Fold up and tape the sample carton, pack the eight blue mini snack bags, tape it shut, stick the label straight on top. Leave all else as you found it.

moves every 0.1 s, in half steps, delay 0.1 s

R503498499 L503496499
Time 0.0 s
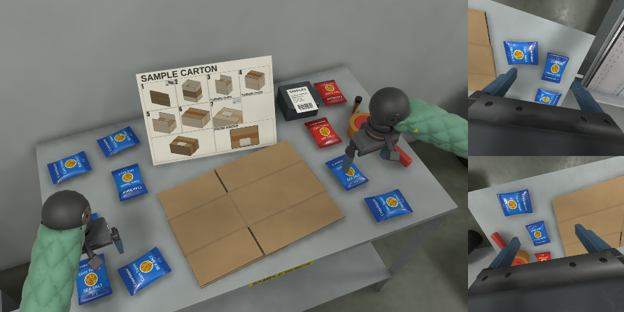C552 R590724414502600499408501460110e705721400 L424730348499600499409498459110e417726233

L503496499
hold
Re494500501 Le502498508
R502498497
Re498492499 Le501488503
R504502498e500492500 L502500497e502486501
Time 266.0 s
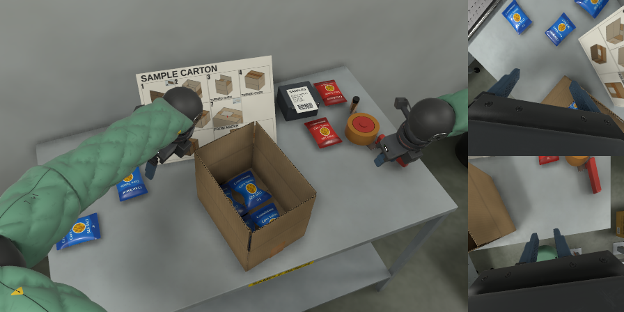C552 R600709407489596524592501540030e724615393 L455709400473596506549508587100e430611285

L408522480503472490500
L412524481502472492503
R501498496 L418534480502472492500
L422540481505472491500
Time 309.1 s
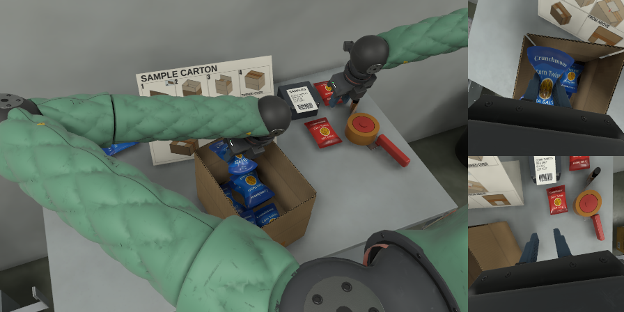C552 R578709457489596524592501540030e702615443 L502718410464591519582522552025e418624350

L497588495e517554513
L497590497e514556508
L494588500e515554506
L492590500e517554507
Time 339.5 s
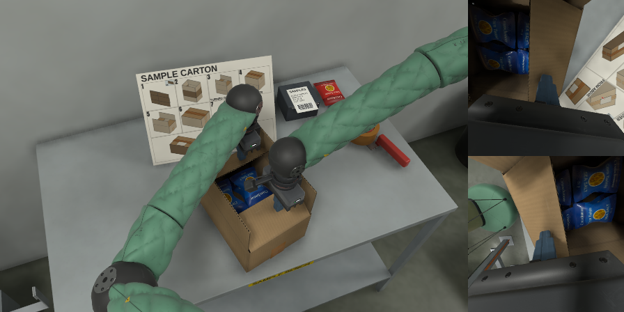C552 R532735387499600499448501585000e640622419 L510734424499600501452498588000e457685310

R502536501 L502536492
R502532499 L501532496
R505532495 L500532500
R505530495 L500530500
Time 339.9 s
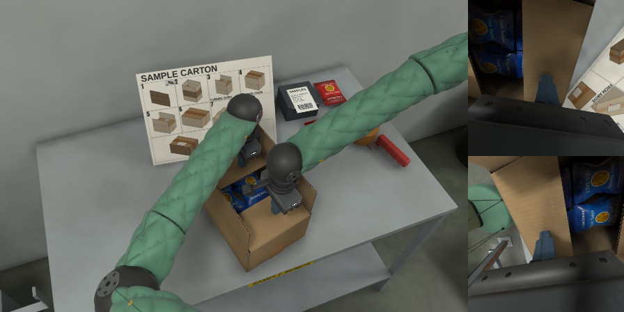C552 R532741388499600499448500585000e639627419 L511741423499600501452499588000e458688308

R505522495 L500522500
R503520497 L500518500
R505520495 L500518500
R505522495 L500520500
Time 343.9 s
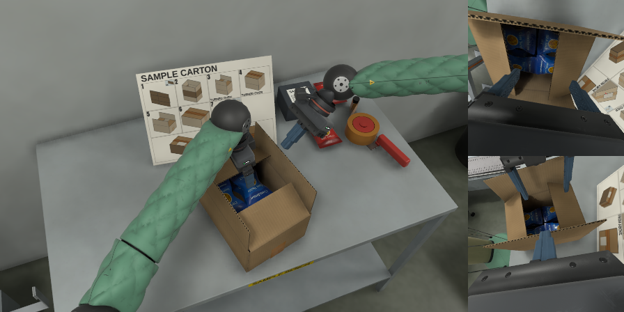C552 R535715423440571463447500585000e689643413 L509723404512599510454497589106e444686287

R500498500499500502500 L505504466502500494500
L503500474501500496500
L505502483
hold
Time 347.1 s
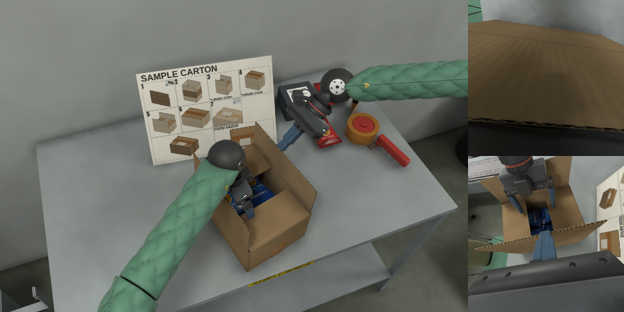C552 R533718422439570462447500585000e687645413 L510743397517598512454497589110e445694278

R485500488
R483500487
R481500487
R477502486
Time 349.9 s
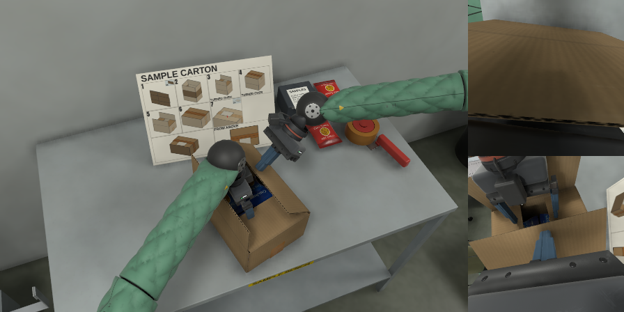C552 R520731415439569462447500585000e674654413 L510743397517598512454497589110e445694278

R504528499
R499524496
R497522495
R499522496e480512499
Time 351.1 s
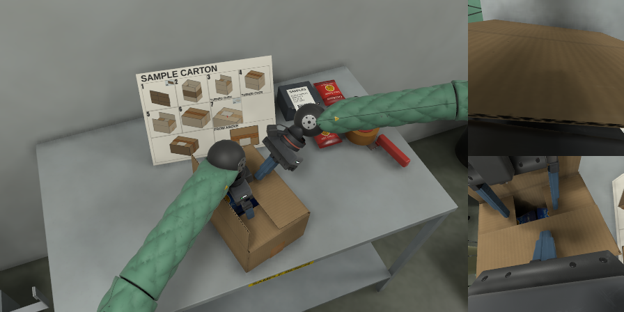C552 R520740414439570462447500585000e672658412 L510743397517598512454497589110e445694278

hold
R502506499
hold
R502506499
hold
R502508499
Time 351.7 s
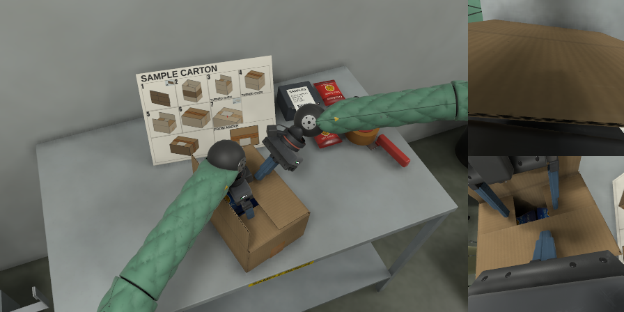C552 R520741414439570462447500585000e672658412 L510743397517598512454497589110e445694278

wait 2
R503508497 L502486499
L502472499
L504454501
L504440501
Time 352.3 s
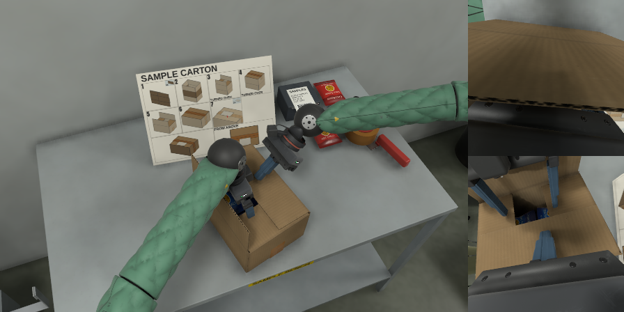C552 R520741414439569462447500585000e672658412 L510740397516598512454497589110e444693279

L504420499
L504408499500502500500
L504400499501504502500
L505406497503508505500e486462529
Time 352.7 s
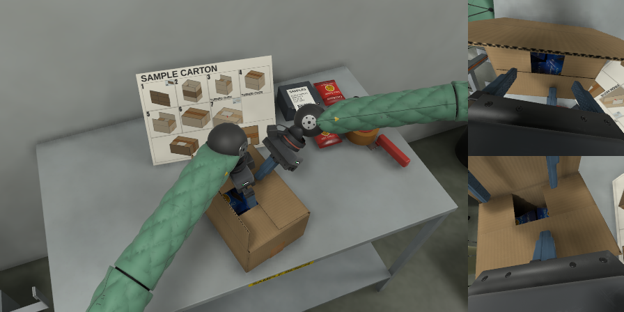C552 R520741414439569462447500585000e672658412 L510724397516598512455496589110e442687282

L500424492506518508500
L498448485508526510497
L499468481509528513500
L498478483511528513496
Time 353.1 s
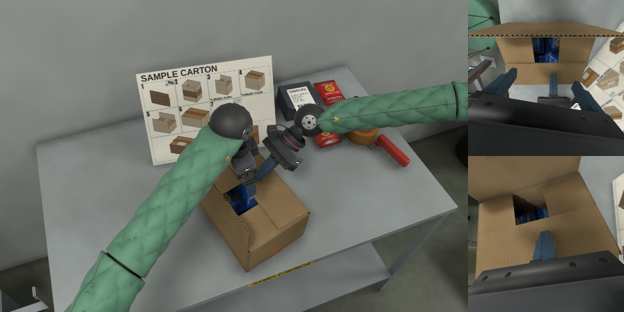C552 R520741414439569462447500585000e672658412 L510710395512598515467490594107e438680283

L498484483511530513500
L496486482510528515500
L496488482510528515500
L498490485511528513497
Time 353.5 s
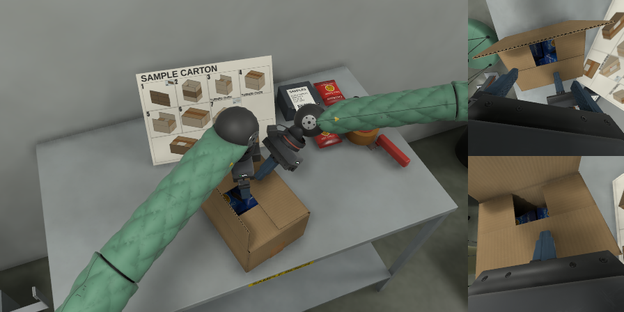C552 R520741414439569462447500585000e672658412 L509707392506598521489480597106e434677280

L498492485511530513507
L498494483511530513500
L498496483511530513500
L498498483511528513500
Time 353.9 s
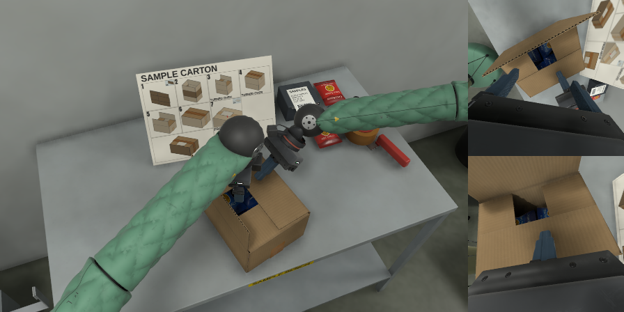C552 R520741414439569462447500585000e672658412 L508706389502596528512472595103e431674276

L498498483510528515500
L500498484511528513496
L498496483511528513500
L500498484511530513495
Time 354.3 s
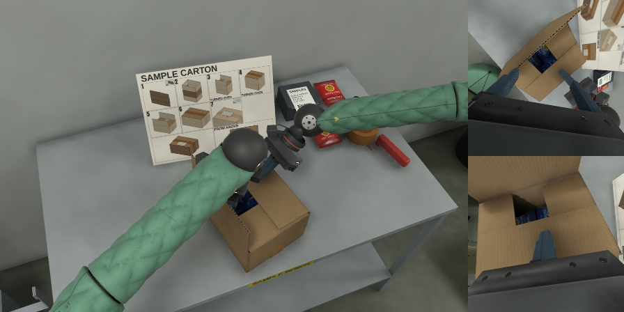C552 R520741414439569462447500585000e672658412 L507706386499594535533467588103e428671271

L500496484510530515500
L500496485511528513500
L500498484511528513500e486484482
L500498484511530513500e485482479
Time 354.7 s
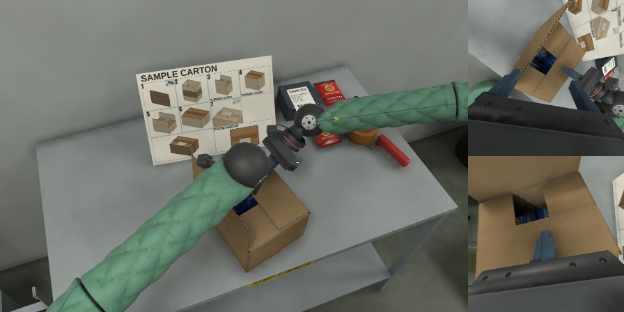C552 R520741414439569462447500585000e672658412 L506706383498590543554465577098e425668266

L500496484510530515503
L500496484511528513496
L503496482511528513500
L503498482511528513495
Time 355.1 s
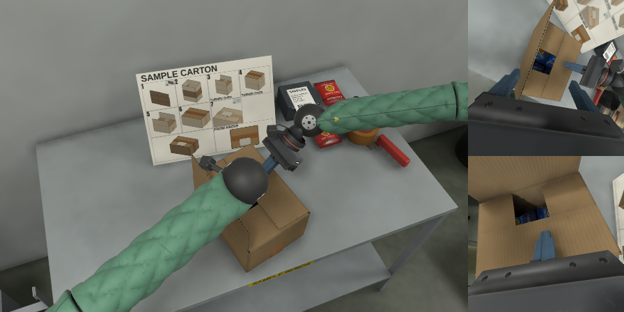C552 R520741414439570462447500585000e672658412 L506706380498587550572466560098e423665260

L502498484511528513505
L502498484511528513500
L502498484511530513500
L505500483511530513500
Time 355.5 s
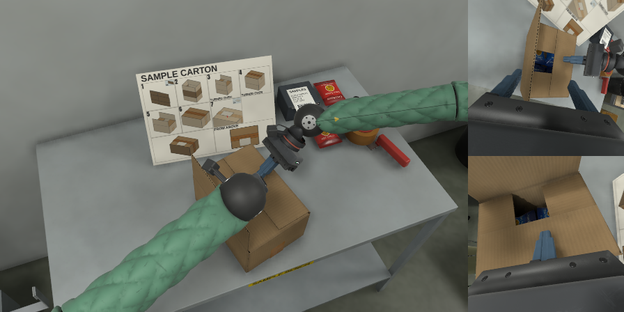C552 R520741414439570462447500585000e672658412 L506706377501582557586470542093e420662254

L503502482510530515500e490480475
L503500482510528515497
L502500484511528513507
L504506485511530513500
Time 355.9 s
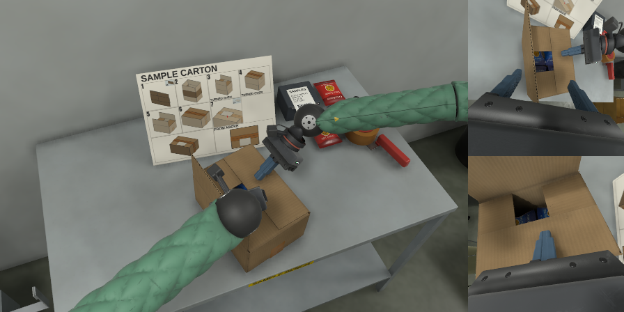C552 R520741414439570462447500585000e672658412 L506707373505578562595477521090e418658247

L504508486511530513500
L504512486511528513500
L505522491511528513500
L506534493511528513500
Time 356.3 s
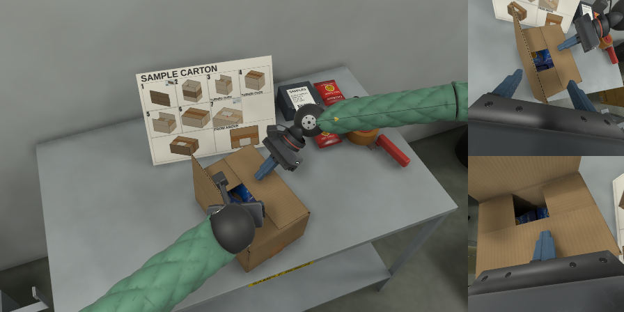C552 R520741414439570462447500585000e672658412 L506709371511574566599486499090e417656242

L507544498510526511503e501504496
L508548500508522510500e503508503
L507540504506516508495e504512507
L506528502505510505500
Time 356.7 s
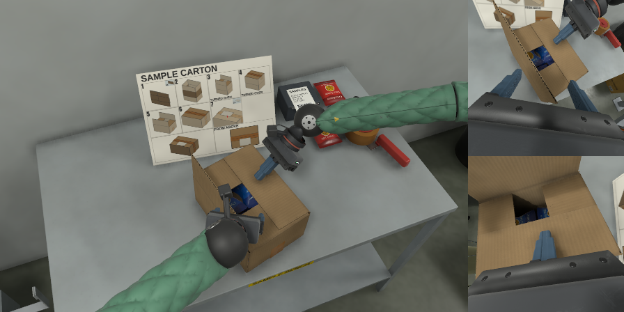C552 R520741414439570462447500585000e672658412 L507718371517571568598495481093e418657240

L504514499
L502502499
L502496499500502500500
hold
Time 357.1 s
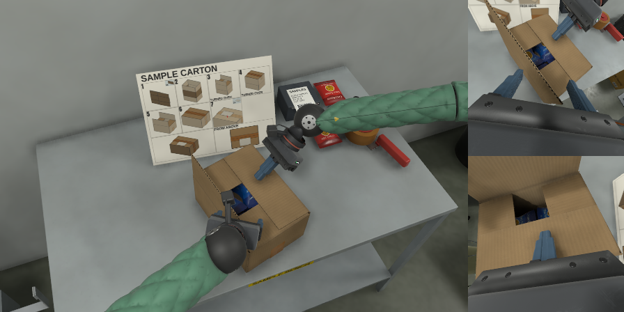C552 R520741414439570462447500585000e672658412 L507721371518570569597497478088e418658240

L502498501500500500500
hold
hold
hold
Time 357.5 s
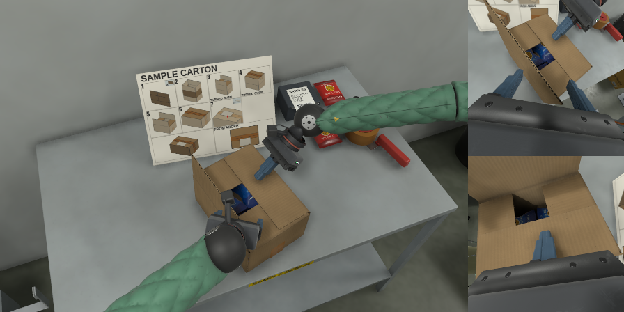C552 R520741414439569462447500585000e672658412 L507721372518570569597496478088e418658240

hold
hold
L504498499
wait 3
L508498510
L511498522
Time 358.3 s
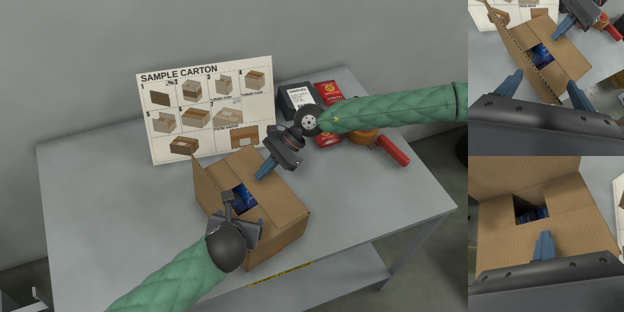C552 R520741414439570462447500585000e672658412 L507721372518570569597496478088e418659241

L512496524
L513496520
L515498514
L516500510
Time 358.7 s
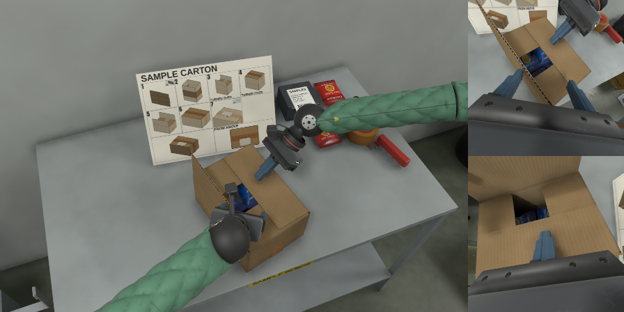C552 R520741414439569462447500585000e672658412 L510721377518570569597496478088e419661245

R503506497 L518500509
L522500512
L527502514e509512536
R503508497 L527502514
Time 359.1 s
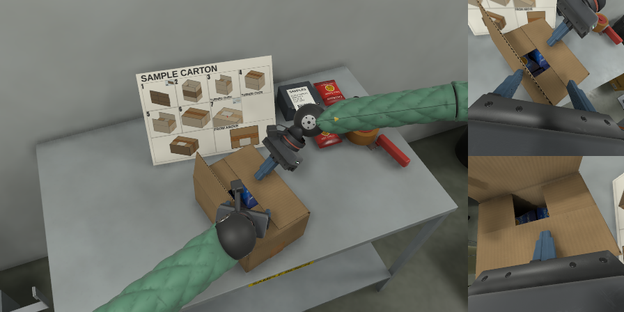C552 R520741414439570462447500585000e672658412 L513722379518570569598497478089e421664250

L521500508
L514500504
hold
hold
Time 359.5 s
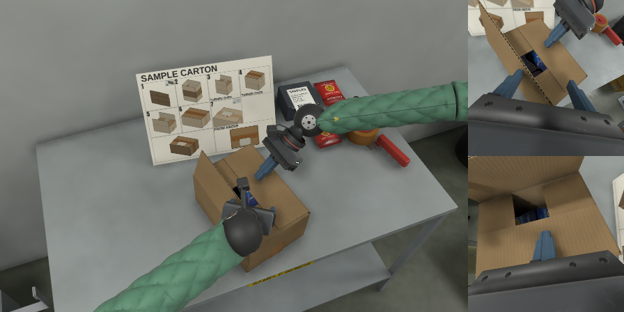C552 R520741414439570462447500585000e672658412 L515722380518570569598497478089e422665252

L517504507
L528510512
L533516515
L534520513
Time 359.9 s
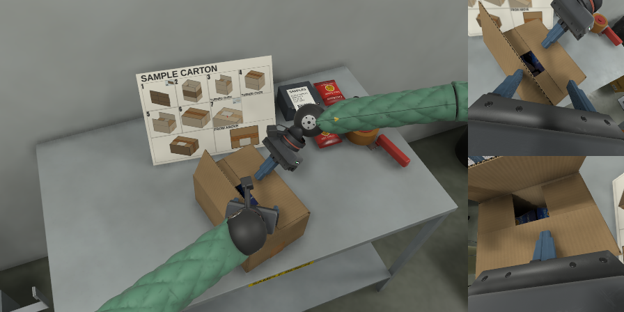C552 R520741414439570462447500585000e672658412 L518724382517570569598497478089e423668255

L528522510
L525524509
L519526505
L518526503
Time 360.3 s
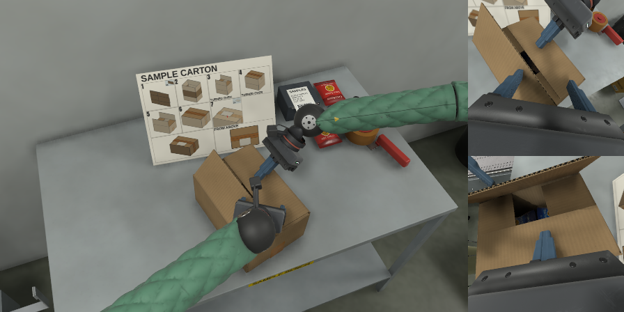C552 R520741414439569462447500585000e672658412 L522728385517570569597498478088e426673258

L516526502e507512519
L514528504
L511528505
L509528505
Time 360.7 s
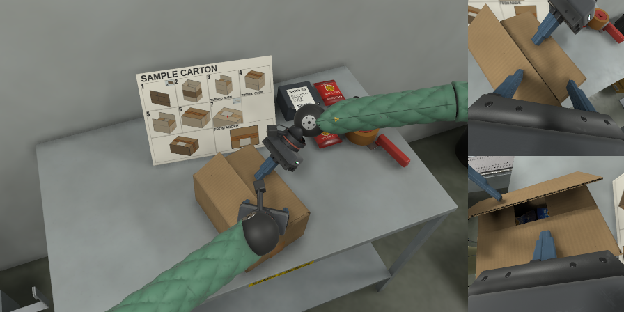C552 R520741414439569462447500585000e672658412 L525733386518570569597497478088e428676260

L508526502
L506524502
L504522501
L502518499
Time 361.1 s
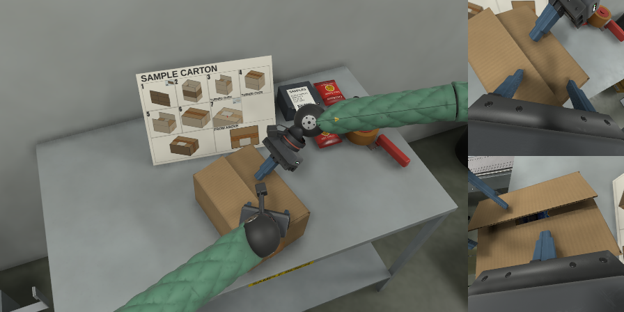C552 R520741414439569462447500585000e672658412 L526737387518570569597497477088e429679261

L501516498
L501512498
hold
L501504498
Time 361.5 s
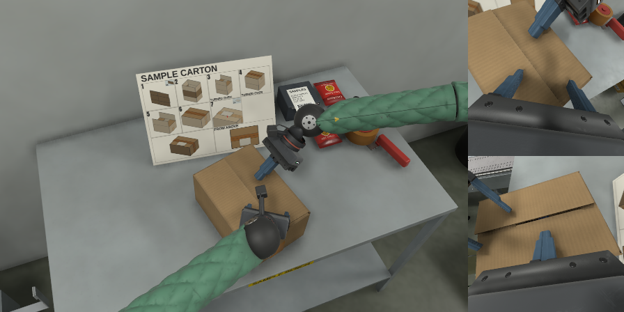C552 R520741414439569462447500585000e672658412 L526739387518570569597497477088e430680261

hold
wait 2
L501506498
L501508498
L499508498
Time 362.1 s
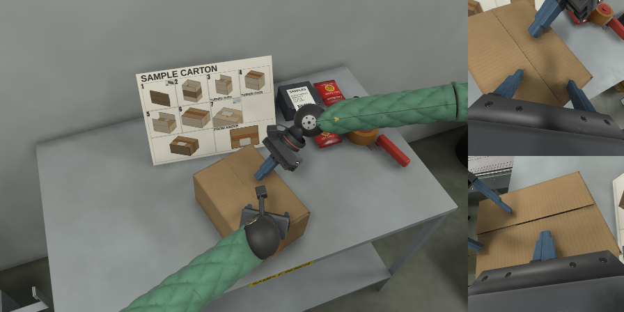C552 R520741414439569462447500585000e671658412 L526740387518570569597497477088e430680261

L499508496
hold
L501510496
hold
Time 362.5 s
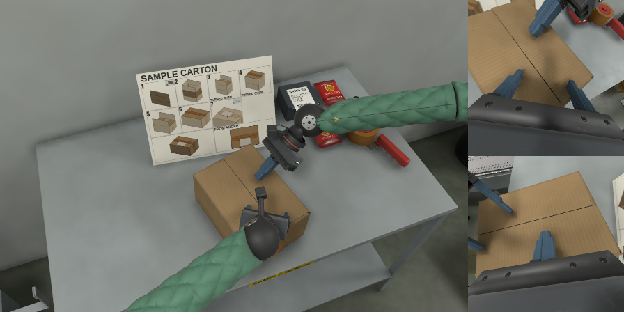C552 R520741414439569462447500585000e671658412 L526740387518570570597497477088e430680260

L501512498
R502508499
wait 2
R506494500
R510482503501502498500
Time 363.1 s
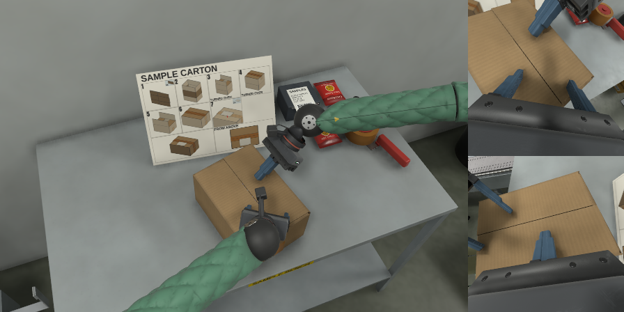C552 R520741414439570462447500585000e672658412 L526740387518569570597497477088e430680260

R520468510501506498500
R535458516501510498508
R560464522501518498500
R579476529501528498508
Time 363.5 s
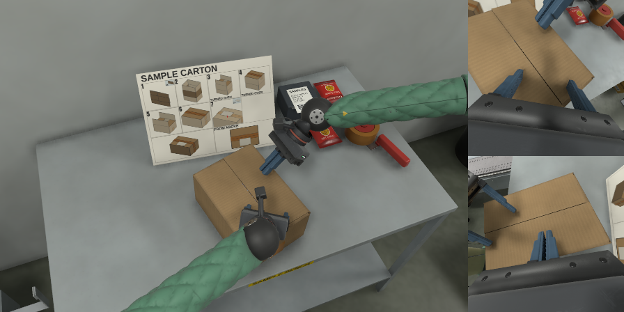C552 R526734418437571467454500589006e680652413 L526740387518569570597497477088e430680260

R591488533499532498500e579466492
R590490535499534498505
R586496535499534498500
R582500534499532498505
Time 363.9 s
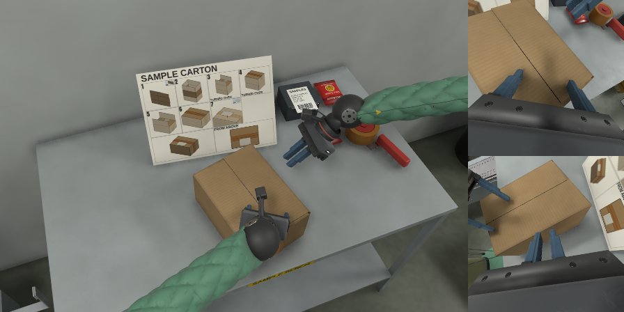C552 R545733425432571482476502597016e697644411 L526740387518569570597497477088e430680260

R585498537499532496500
R586496535499534496505e558466485 L499514496
R586496535499534496500e556468484
R586500534499532498505e555478480
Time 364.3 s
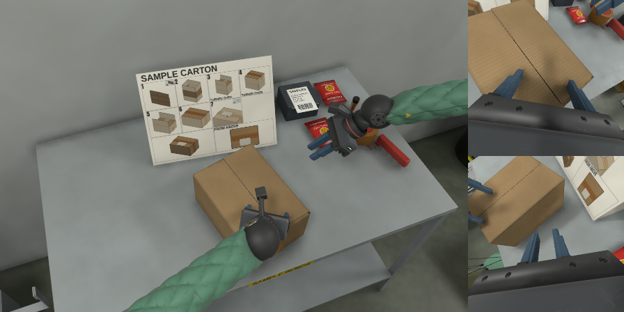C552 R562732433432573497499503600026e711636407 L526740387518569570597497477088e430680260

R586502534499532496500e557490474
R587502532501534496504e558496470 L499512498
R585508531501534496500e554508469
R581510530499532498504e550514468
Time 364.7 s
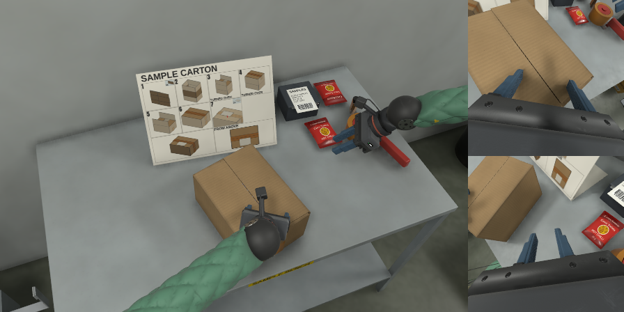C552 R581734440435575513523503597035e725635400 L526740387518569570597497477088e430680260

R582512534499534498500e546516467
R580516534499534496503
R579522531499534496500
R580526532499534496503
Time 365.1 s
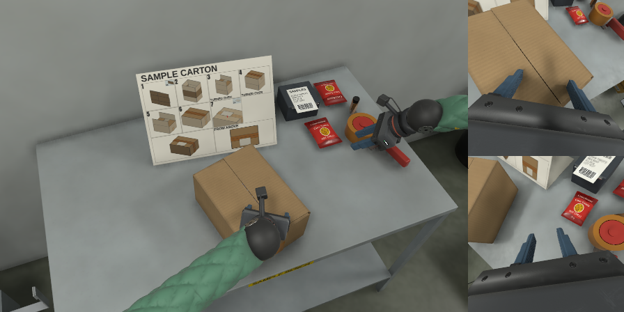C552 R598737448441576527545503589042e736638392 L526740387518569570597497477088e430680260

R581532530501534496500e530524473
R579536531501532496500e523522477
R578542533501534496500e518526478
R580544534499534498504e514526479 L497514497
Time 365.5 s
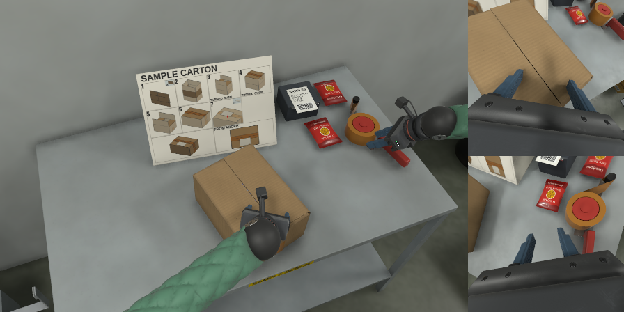C552 R615745455451578540565502576045e743643386 L526740387518569570597497477088e430680260

R579546531499534498500e511526482
R575542530501532496500e508524486
R566538526501528496500
R557532519501526496500 L497512495
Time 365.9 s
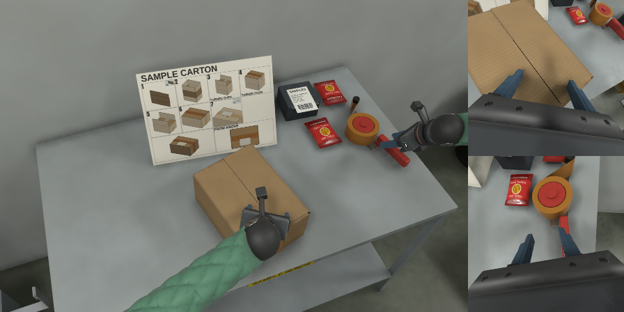C552 R630755461463579549580501560049e746647381 L526740387518569570597497477088e430680260

R542524513501520498500
R528516510501512498506
R515508504500506500500
R504500501
